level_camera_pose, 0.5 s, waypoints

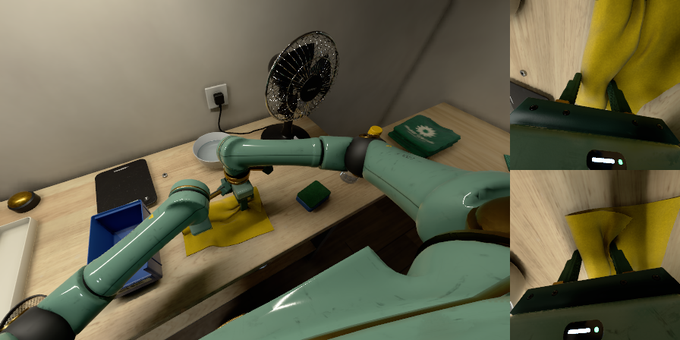R -48 538 330, -1 100 0, 43 0 -90, 51. L -162 527 269, -16 93 34, 40 38 -84, 48. Base. Head -25 50. Camera 555, 0 77 64, 100 0 0
R488634332499600500543500410051 L459632317484593534540538416048 B500500500 E500500

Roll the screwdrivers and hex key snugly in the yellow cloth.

R488635332499600500543500410050 L459633318495599511543512410043
